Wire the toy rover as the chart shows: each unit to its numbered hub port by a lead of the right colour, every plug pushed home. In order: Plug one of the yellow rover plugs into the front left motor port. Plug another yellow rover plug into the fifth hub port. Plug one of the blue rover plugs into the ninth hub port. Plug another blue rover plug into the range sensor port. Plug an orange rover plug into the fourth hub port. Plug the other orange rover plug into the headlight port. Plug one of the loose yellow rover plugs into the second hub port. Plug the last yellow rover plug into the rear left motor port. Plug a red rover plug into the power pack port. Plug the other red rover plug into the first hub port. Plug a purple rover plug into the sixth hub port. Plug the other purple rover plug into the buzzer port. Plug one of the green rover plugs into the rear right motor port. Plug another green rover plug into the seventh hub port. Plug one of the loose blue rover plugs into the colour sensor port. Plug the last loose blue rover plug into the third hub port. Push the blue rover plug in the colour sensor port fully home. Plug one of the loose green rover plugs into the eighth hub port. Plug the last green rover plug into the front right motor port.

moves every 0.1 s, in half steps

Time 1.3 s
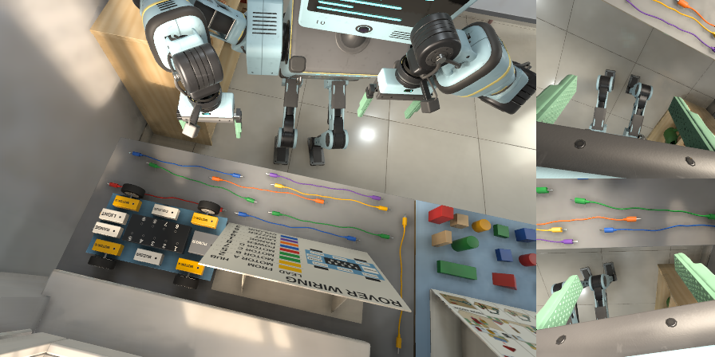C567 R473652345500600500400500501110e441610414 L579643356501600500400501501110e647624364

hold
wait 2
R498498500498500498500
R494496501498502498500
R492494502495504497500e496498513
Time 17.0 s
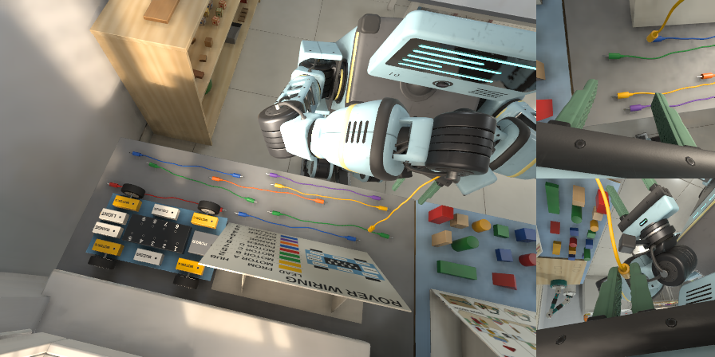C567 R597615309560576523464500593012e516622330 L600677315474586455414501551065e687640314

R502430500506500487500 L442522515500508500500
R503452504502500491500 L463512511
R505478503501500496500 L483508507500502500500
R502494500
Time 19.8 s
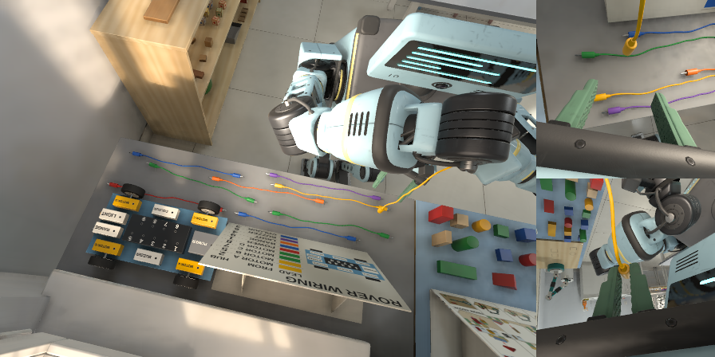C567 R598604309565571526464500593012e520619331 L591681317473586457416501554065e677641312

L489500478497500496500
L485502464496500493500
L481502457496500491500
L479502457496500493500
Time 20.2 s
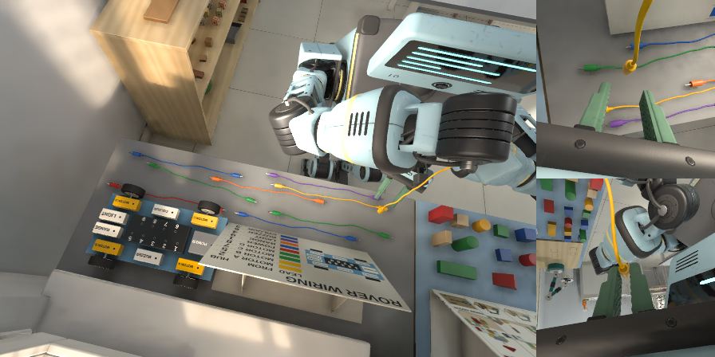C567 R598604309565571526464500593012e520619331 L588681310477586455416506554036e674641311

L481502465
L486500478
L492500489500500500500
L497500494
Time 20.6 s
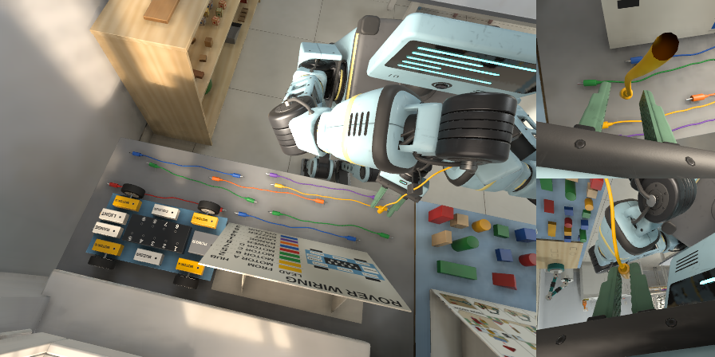C567 R598604309565571526464500593012e520619331 L585681305478586454416508554036e671642311

hold
L500500500
L500500502500500500464
hold
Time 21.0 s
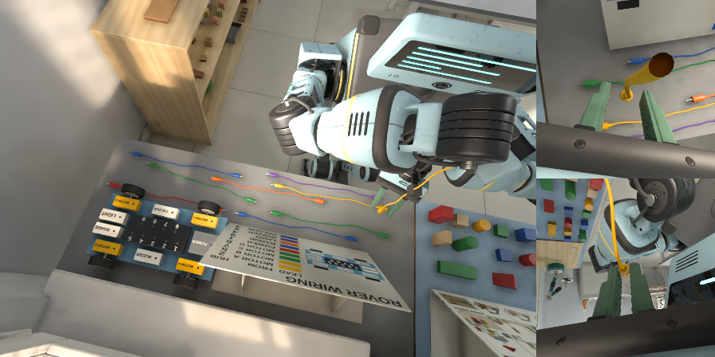C567 R598604309565571526464500593012e520619331 L585681305478586454416508554032e671642311

L500500500
hold
hold
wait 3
B500499500
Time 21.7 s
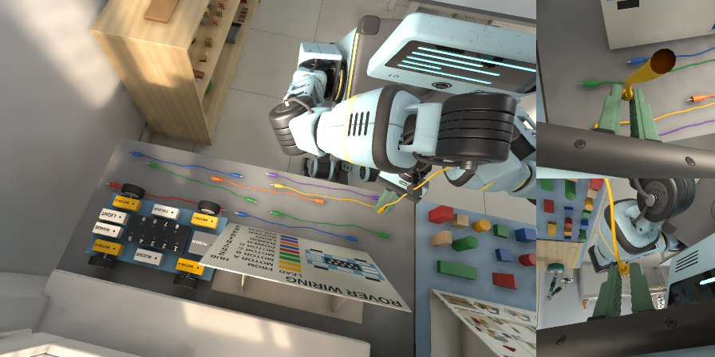C567 R598604309565571526464500593012e520619331 L585681305478586454416508554012e671642311

B500497499
B500494498
B500491496
B500488495
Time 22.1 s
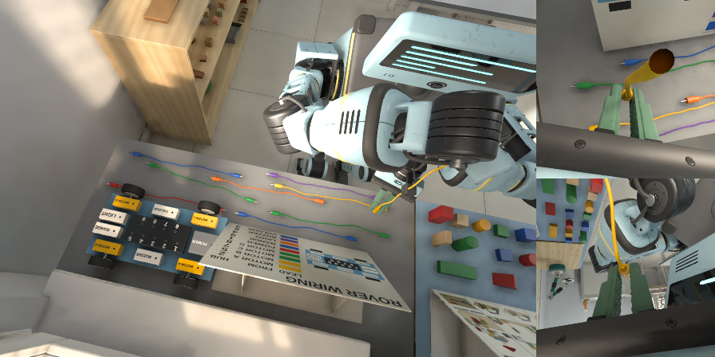C567 R594604309566571525465500594012e517619332 L581681305478586455417508555012e668642311

B501485494
B501482493
B501479492
B501476491
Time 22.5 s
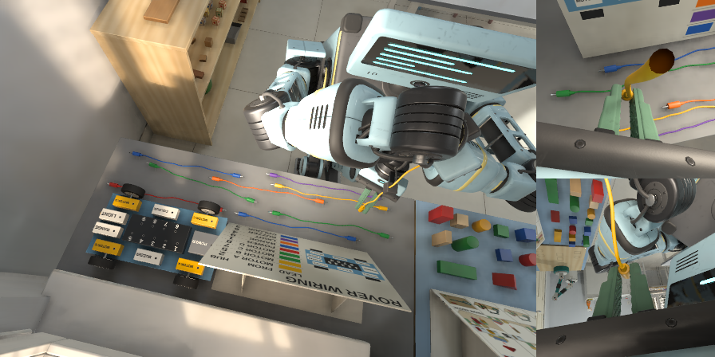C567 R583604310566571524467500594012e507619334 L570681306477586455418508557012e658642310

B501474490
B501472489
B501470489
B501469488
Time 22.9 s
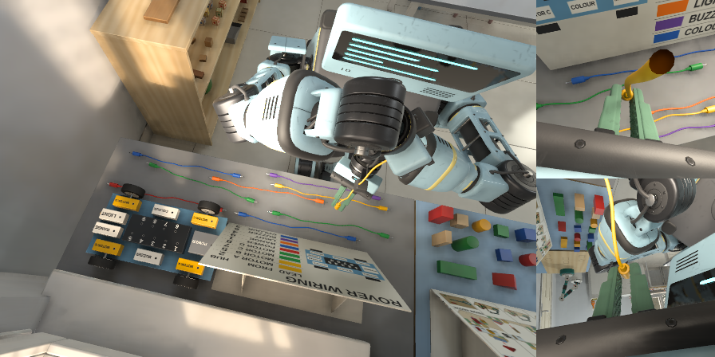C567 R566604311567571521470500595012e492619337 L553681307475586456420508560012e642642308

B501467487
B501465486
B501464486
B501463485
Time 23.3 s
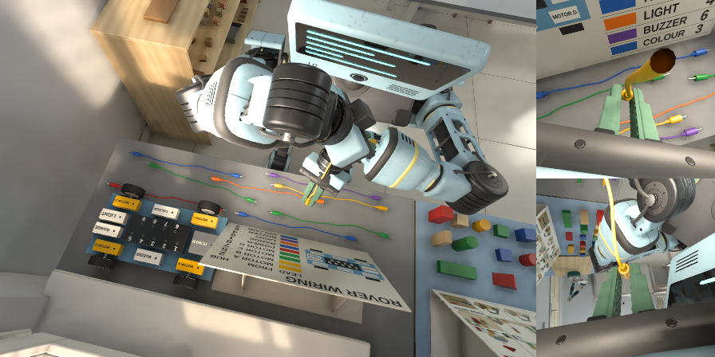C567 R546604313568571518474500597012e473619343 L532681310474586457423508563012e622642307

B501462485
B501461485
B501461485
B501461485
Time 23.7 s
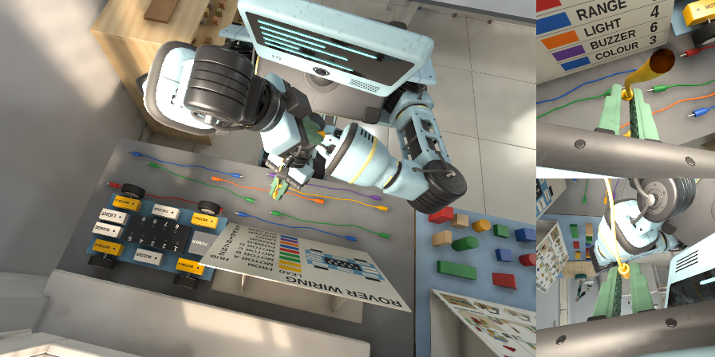C567 R523604317569571515479500598012e453619350 L510681315472586458426508567012e599642308

B501462485
B501463486
B502463486
B502464486
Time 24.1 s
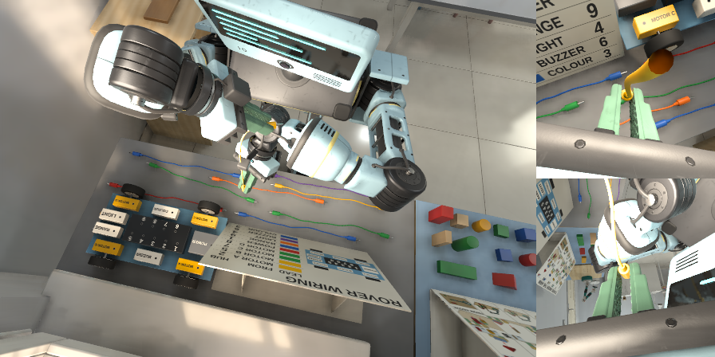C567 R502604321569571512483500599012e433619357 L489681319470586460429508570012e577642309

B501465486
B501467487
B501468488
B501470488
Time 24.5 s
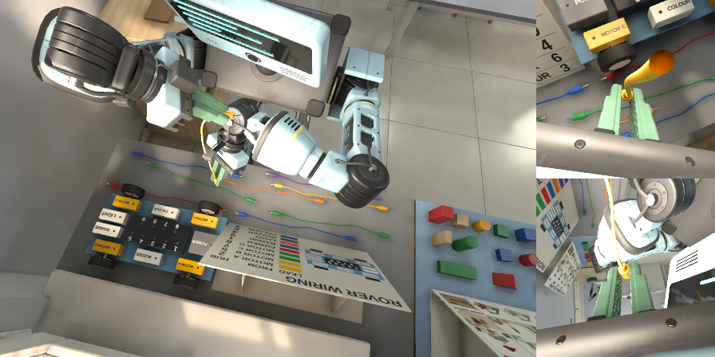C567 R483604326570571509487500599012e415619365 L470681325468586461432508573012e558642310

B501472489
B501475490
B501478491
B500480492
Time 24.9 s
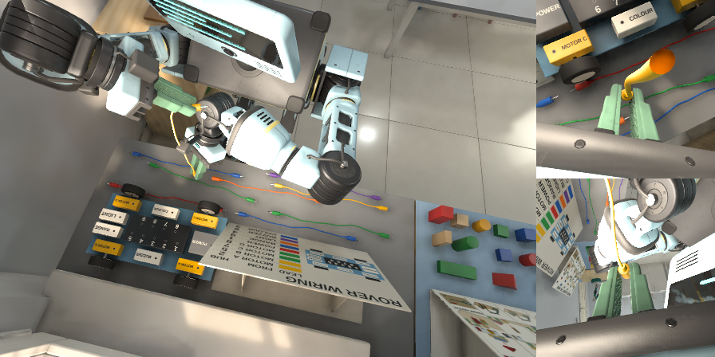C567 R470604330570571507490500599012e402619371 L456681329467586462434508575012e543642312

B500482494
B501485495
B501489495
B500492496
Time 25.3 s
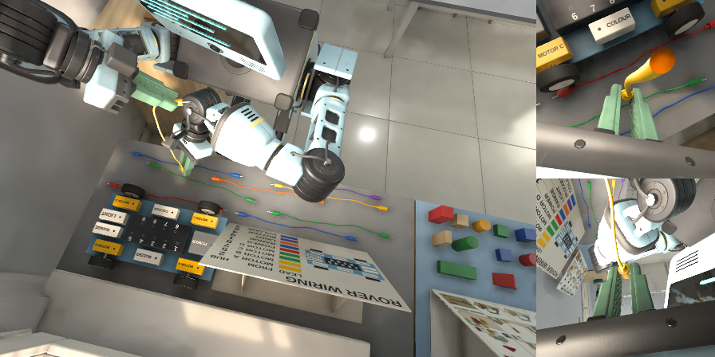C567 R462604332570571506492500600012e394619375 L448681332467586462435508576012e534642313

B500494498
hold
hold
hold
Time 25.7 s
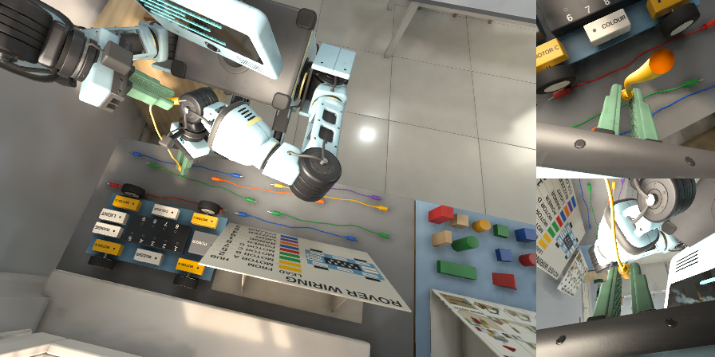C567 R461604333570571506492500600012e393619376 L447681332466586462435508576012e532642314

hold
hold
hold
hold
R483500505498498502500 L495492495500498500500
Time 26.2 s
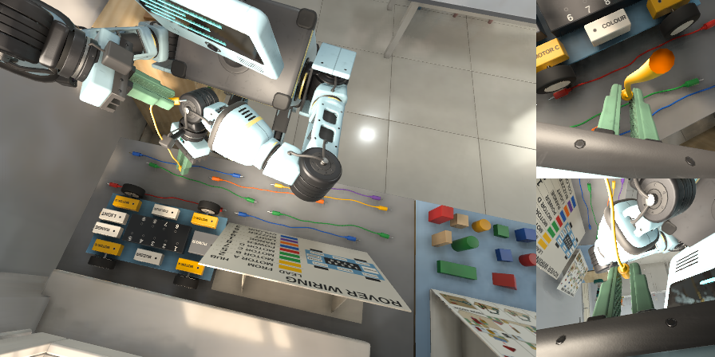C567 R461604333570571506492500600012e393619376 L447681332466586462435508576012e532642314

R462500514495496505500 L489482488500496502500
R437498523491492508500 L482468479500492502500
R420498528490490512500 L478460470500490502500
R412502528488490513500 L475460466500488502500
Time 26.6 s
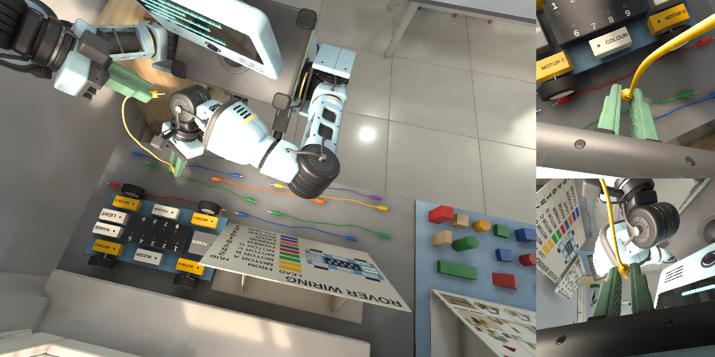C567 R448604337565575505486505599012e387619380 L444675328467586461431507572012e530639315

R409508526488488513500 L473468465500488502500
R405520523490488512500e458508535 L468480461500488502500
R404528519490488512500e454494554 L465492456499488504500
R412534511489490514500e459488559 L462498454499490504500
